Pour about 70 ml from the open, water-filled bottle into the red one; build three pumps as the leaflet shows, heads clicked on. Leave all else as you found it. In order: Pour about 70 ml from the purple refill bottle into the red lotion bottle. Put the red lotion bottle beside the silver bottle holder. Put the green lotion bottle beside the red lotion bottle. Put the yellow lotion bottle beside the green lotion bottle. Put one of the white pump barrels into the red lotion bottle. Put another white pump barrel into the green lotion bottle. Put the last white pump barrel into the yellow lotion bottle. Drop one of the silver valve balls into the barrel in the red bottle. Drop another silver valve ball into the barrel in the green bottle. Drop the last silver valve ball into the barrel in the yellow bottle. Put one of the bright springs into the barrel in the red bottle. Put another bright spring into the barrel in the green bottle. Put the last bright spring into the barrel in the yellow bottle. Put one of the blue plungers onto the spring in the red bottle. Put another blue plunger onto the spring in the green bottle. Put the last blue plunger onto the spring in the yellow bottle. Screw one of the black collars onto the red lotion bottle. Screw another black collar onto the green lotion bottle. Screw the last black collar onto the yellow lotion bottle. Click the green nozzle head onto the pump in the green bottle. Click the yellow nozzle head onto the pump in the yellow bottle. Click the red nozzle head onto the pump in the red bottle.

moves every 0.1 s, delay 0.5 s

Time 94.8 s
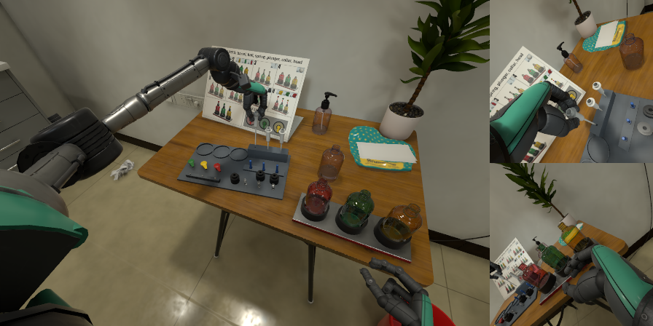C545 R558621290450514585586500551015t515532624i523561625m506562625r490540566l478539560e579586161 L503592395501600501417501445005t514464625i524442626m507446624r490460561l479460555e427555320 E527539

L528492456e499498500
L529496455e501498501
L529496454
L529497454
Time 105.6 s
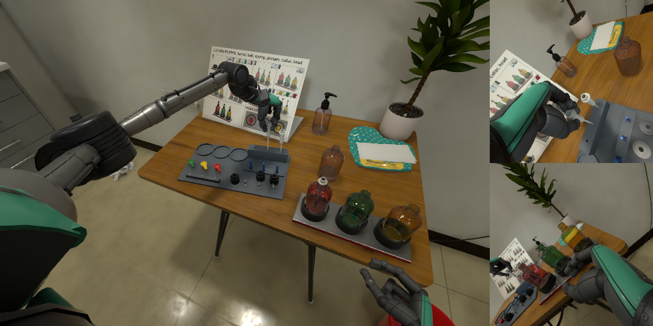C545 R558621290450514585586500551015t515532624i523561625m506562625r490540566l478539560e579586161 L514601393501600500417501445006t514467625i524446626m506446624r490459561l479460555e433556321 E527539

L510472487499502500500
L513480482
L519490474500502500500
L525495467500502500500
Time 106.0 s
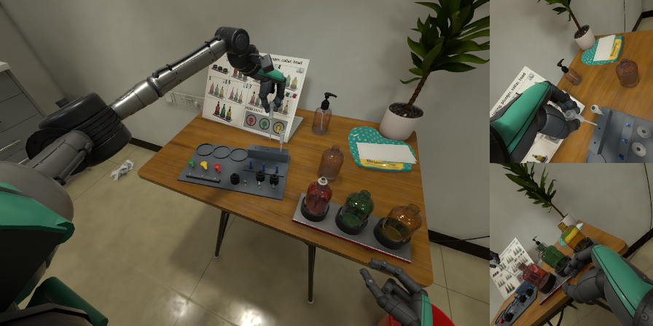C545 R558621290450514585586500551015t515532624i523561625m506562625r490540566l478539560e579586161 L515581390501600501416501446006t514467625i524446626m506446624r490459561l479460555e433550322 E527539

L530498460500503500500
L532499456500503500500e506500502
L532499455499503501500
L532499455499503501500
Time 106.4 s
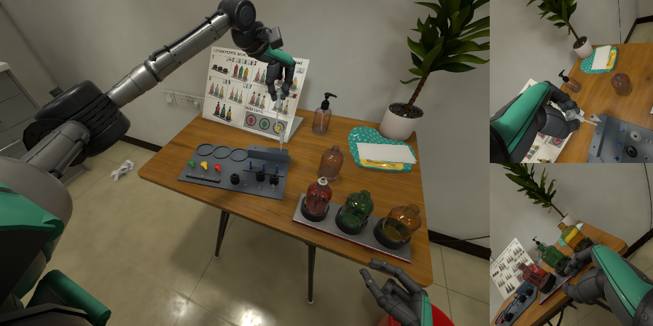C545 R558621290450514585586500551015t515532624i523561625m506562625r490540566l478539560e579586161 L520571384501600500415501448006t514467625i524446626m506446624r490459561l479460555e434545323 E527539

L533497455499503500500
L532499455
L532499455500502500500
L532499455500503500500
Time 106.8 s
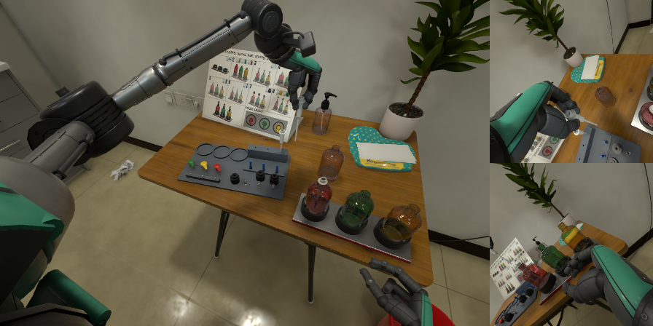C545 R558621290450514585586500551015t515532624i523561625m506562625r490540566l478539560e579586161 L532570367501600501413501451006t514467625i524446626m506446624r490459561l479460555e435546324 E527539

L532498457500503500500e525497501
L530498459500503500500
L525498465
L519500473500502500500
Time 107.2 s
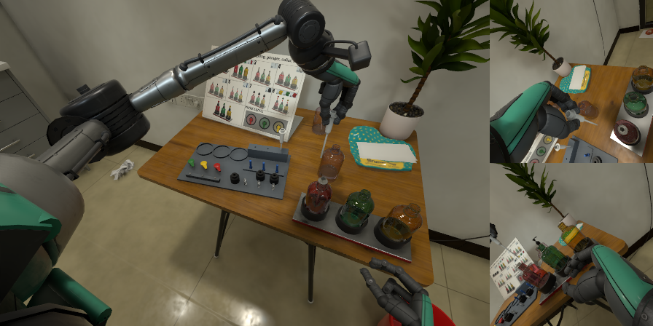C545 R558621290450514585586500551015t515532624i523561625m506562625r490540566l478539560e579586161 L545569349500600500411500454006t514467625i524446626m506446624r490459561l479460555e442546324 E527539

L512504483
L507508490
L503507495i499506498m501500500r499500499
hold
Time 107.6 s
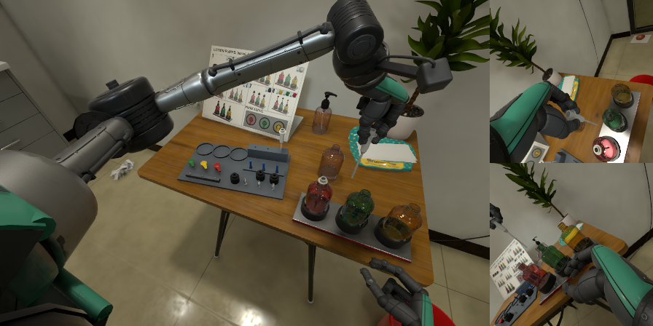C545 R558621290450514585586500551015t515532624i523561625m506562625r490540566l478539560e579586161 L558568331500600500409500458006t514467625i524446626m506446624r490459561l479460555e452545325 E527539

hold
hold
L500504500504500498500
L499510499508500497500
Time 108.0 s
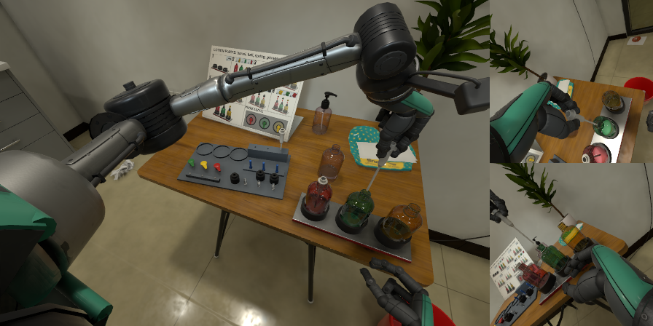C545 R558621290450514585586500551015t515532624i523561625m506562625r490540566l478539560e579586161 L562570324500600501409500459006t514467625i524446626m506446624r490459561l479460555e458546324 E527539

L499518499507500498500
L500523499
L500527500
L500527500
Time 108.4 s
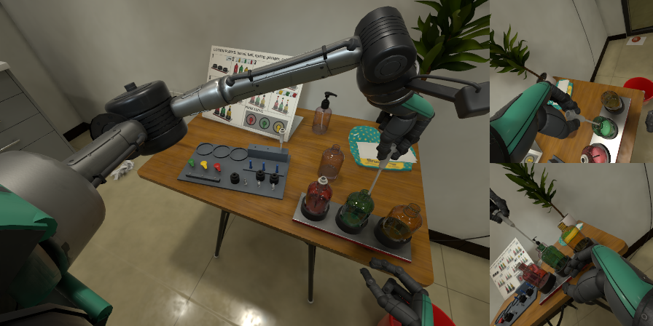C545 R558621290450514585586500551015t515532624i523561625m506562625r490540566l478539560e579586161 L562570324501600501409501459006t514467625i525447626m507445625r490459561l478460555e458547324 E527539

L499528500t503495499m500501500e495509498
L499527500
L499526500
L500526500
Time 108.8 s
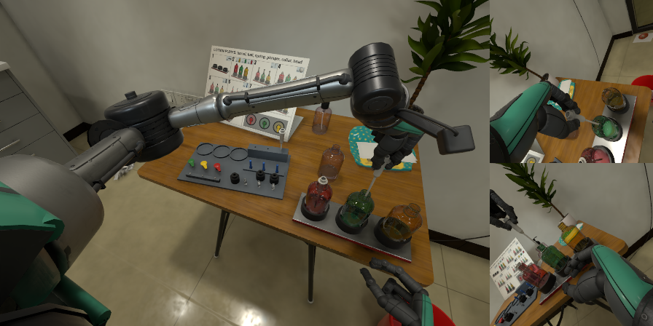C545 R558621290450514585586500551015t515532624i523561625m506562625r490540566l478539560e579586161 L563578324503600508409506459006t514467625i525447626m507445625r490459561l478460555e456550324 E527539

L500522500
L500517500
L500509500
hold
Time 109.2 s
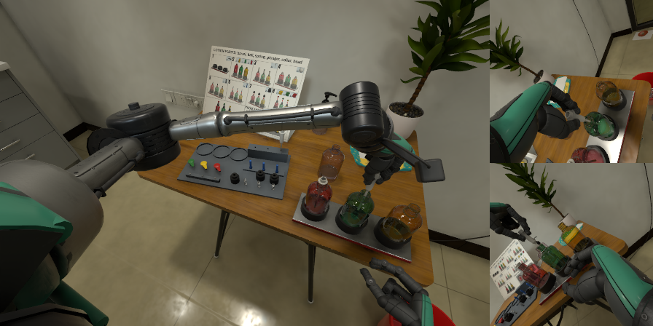C545 R558621290450514585586500551015t515532624i523561625m506562625r490540566l478539560e579586161 L562590324503600508409506459006t515467625i525447626m507445625r490459561l478460555e454554323 E527539

hold
Lt502496499i499503499
Lt501499500i500501500
L500501500t500501500i500499500m500499500
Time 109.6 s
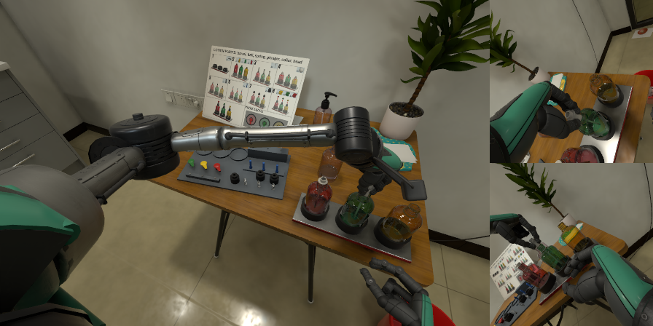C545 R558621290450514585586500551015t515532624i523561625m506562625r490540566l478539560e579586161 L562598324503600508409506459006t515467625i525447626m507445625r490459561l478460555e454559321 E527539

Lt500501500i500499500m500498500
Lt500502500i500498500m500497500
Lt500503500i500497500m500497500
Lt500504500i500495500m500497500
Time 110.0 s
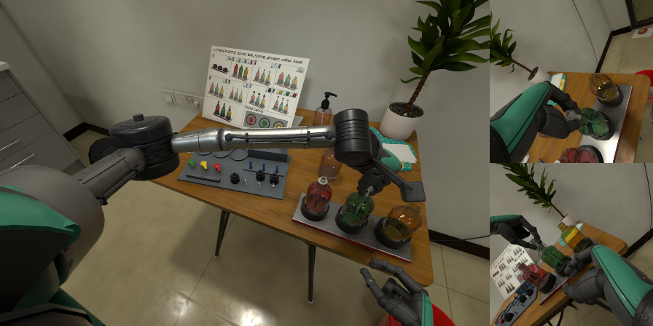C545 R558621290450514585586500551015t515532624i523561625m506562625r490540566l478539560e579586161 L562599324503600508409507459006t515467625i525447626m507445625r490459561l478460555e453559321 E527539

Lt500502500i500495500
Lt500499500i500495500
Lm500499500
Lt500500499i500495500m500496500r500500501l500500501
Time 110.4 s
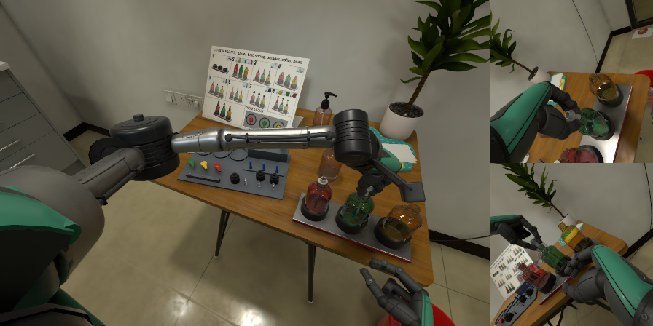C545 R558621290450514585586500551015t515532624i523561625m506562625r490540566l478539560e579586161 L563599324503600508409507459009t515469625i525446626m507443625r490459561l478460555e454559321 E527539

Lt500501500i500494500m500493501r500500502l500500502
Lt500501500m500493501
Li499498500m500494501r500500502l500500502
Lt500502500i499498500m499495501r500500502
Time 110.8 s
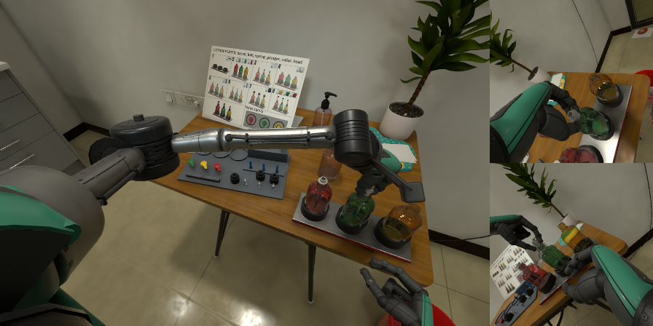C545 R558621290450514585586500551015t515532624i523561625m506562625r490540566l478539560e579586161 L563599324503600508409507459015t515471625i524441625m507441625r490459561l478460555e453559321 E527539

Lt500505500i500495500m500495500r500500502
Li500495500m500497500r500500502l501501501
hold
hold
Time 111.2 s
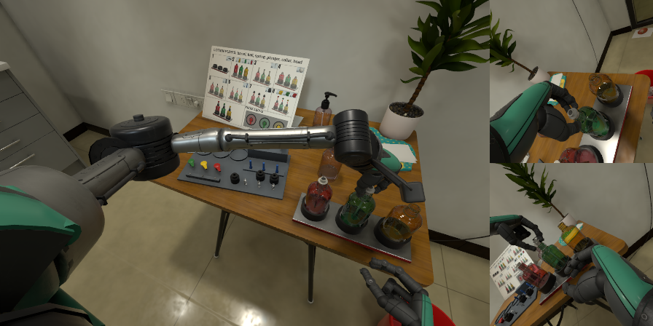C545 R558621290450514585586500551015t515532624i523561625m506562625r490540566l478539560e579586161 L563599324503600508409507459022t515472625i524435625m507434625r490459563l478460557e454559321 E527539

Ll500501501
L499498500t500502500i500499500m500499500
L498490502
L496482506t500501500
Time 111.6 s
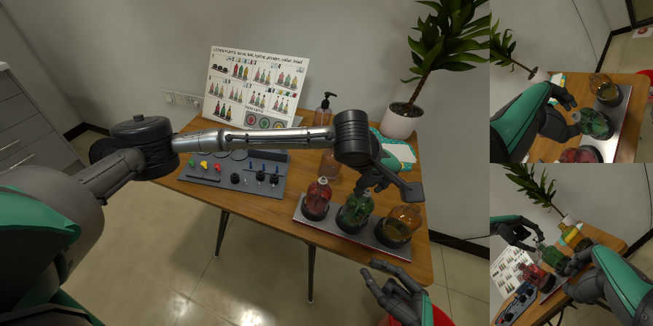C545 R558621290450514585586500551015t515532624i523561625m506562625r490540566l478539560e579586161 L562599324503600508409506459031t515476625i524430625m506429626r490460565l478460559e453559321 E527539

L492483514
L487488522499500500500
L482495530
L479499536498500500500e480492502
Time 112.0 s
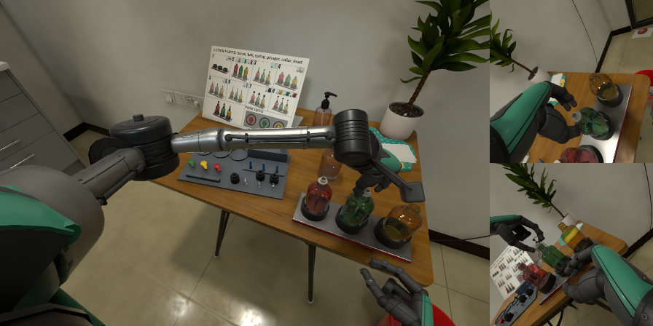C545 R558621290450514585586500551015t515532624i523561625m506562625r490540566l478539560e579586161 L562598324503600508409506459033t515477625i524429625m506429626r490460566l478461560e453559321 E527539

L476502540498500501500
L474501544
L473501544499500500500
L473501544498500500500
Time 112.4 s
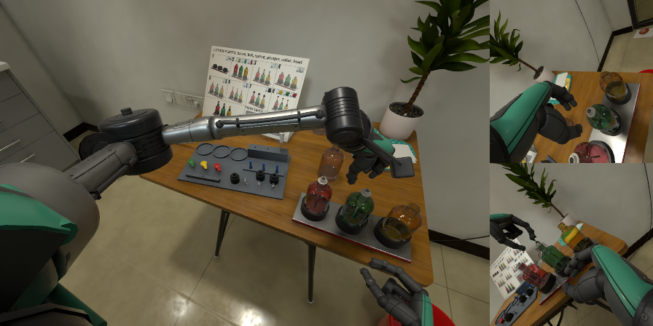C545 R558621290450514585586500551015t515532624i523561625m506562625r490540566l478539560e579586161 L559593330503600508409506459034t515478625i524429625m506428626r490460566l478461560e450556322 E527539

L473501545
L474501545499500500500
L474502544499500500500
L474501543498500501500
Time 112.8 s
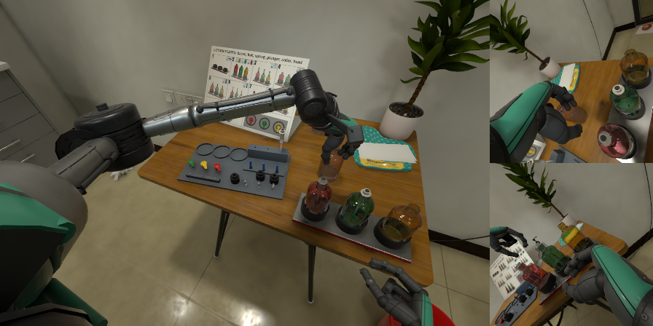C545 R558621290450514585586500551015t515532624i523561625m506562625r490540566l478539560e579586161 L548593348502600506409504459034t515478625i524429625m506428626r490460566l478461560e442554323 E527539

L475501542
L477500539e505494502
L481501532500500500500
L485501525
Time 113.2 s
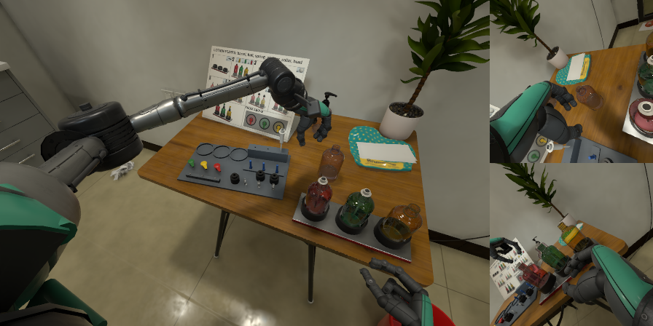C545 R558621290450514585586500551015t515532624i523561625m506562625r490540566l478539560e579586161 L538594366502600503409503460034t515478625i524429625m506428626r490460566l478461560e437553322 E527539

L490506516
L494508510
L497507504
hold
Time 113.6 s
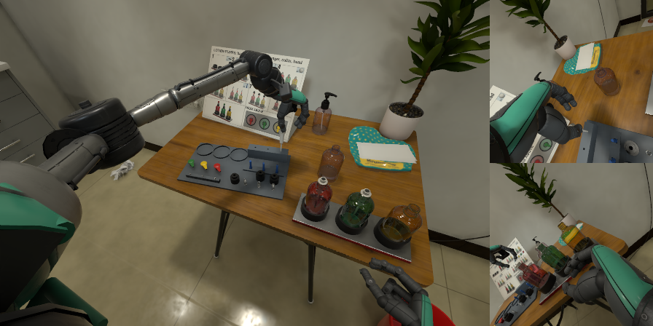C545 R558621290450514585586500551015t515532624i523561625m506562625r490540566l478539560e579586161 L528595383501600501408501460034t515478625i524429625m506428626r490460566l478461560e438552323 E527539

L500500500500500500500
hold
hold
L501507500499500500500
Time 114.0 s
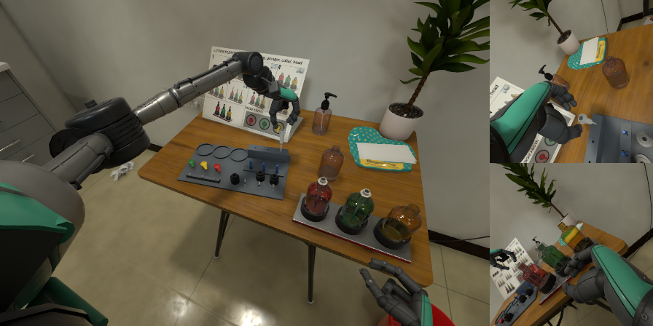C545 R558621290450514585586500551015t515532624i523561625m506562625r490540566l478539560e579586161 L524598390501600501408501460034t515478625i524429625m506428626r490460566l478461560e440552323 E527539

L502515500
L502520500
L501520500
L500517500500500501500
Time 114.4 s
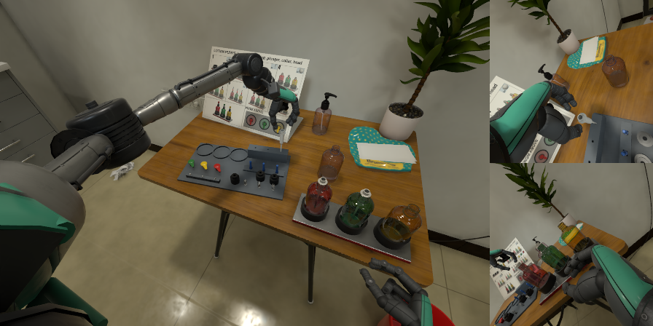C545 R558621290450514585586500551015t515532624i523561625m506562625r490540566l478539560e579586161 L524598390501600501408501460034t515478625i524429625m506428626r490460566l478461560e440552323 E527539

L500511500
L500505500
hold
hold
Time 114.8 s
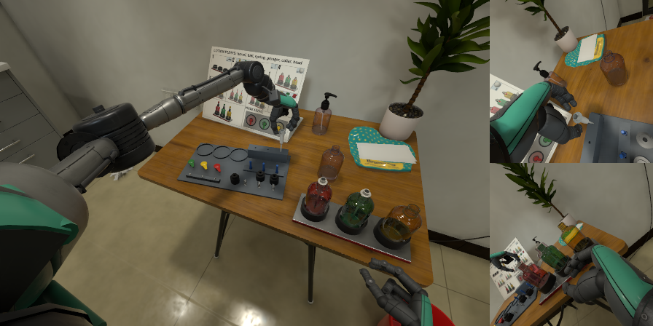C545 R558621290450514585586500551015t515532624i523561625m506562625r490540566l478539560e579586161 L525604390501600500408501460034t515478625i524429625m506428626r490460566l478461560e442554323 E527539

Lt500496500i500503500m500503500
Lt500494500i500505500m500506500
Lt500494500i500505500
Lt500495500i500505500m500506500
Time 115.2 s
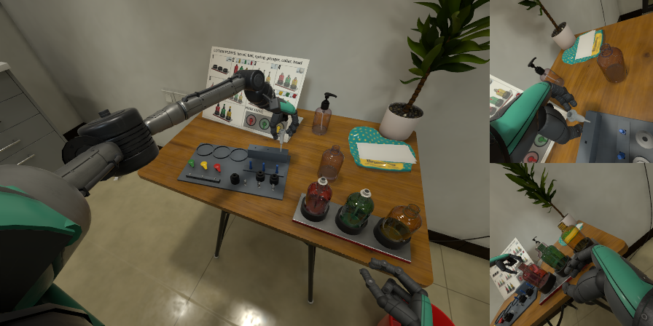C545 R558621290450514585586500551015t515532624i523561625m506562625r490540566l478539560e579586161 L525608390500600500408500460034t515478625i524429625m506428626r490460566l478461560e443556322 E527539

Lt500495500i500505500m500506500
Lt500495500i500505500m500506500
Lt500495500i500505500m500506500
Lt500495500i500505500m500506500
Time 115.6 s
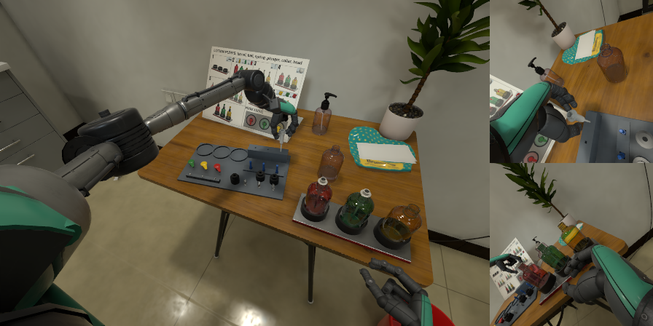C545 R558621290450514585586500551015t515532624i523561625m506562625r490540566l478539560e579586161 L525608390500600500408500460026t515473625i524432625m506432626r490460566l478461560e443556322 E527539

Lt500495500i500505500m500506500
Lt500500499i500506500m500506500
Lt501496499i500502499m500502499
Lt501493498i499502499r500500498l501499498
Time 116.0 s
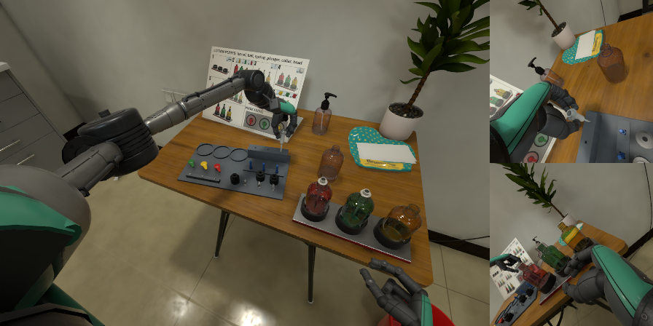C545 R558621290450514585586500551015t515532624i523561625m506562625r490540566l478539560e579586161 L525608390500600500408500460013t515467625i524438625m506440626r490460566l478461560e443556322 E527539

Lr500500497
Li499503499m500501499l501500497
Lr500500497l500500498
L500498500
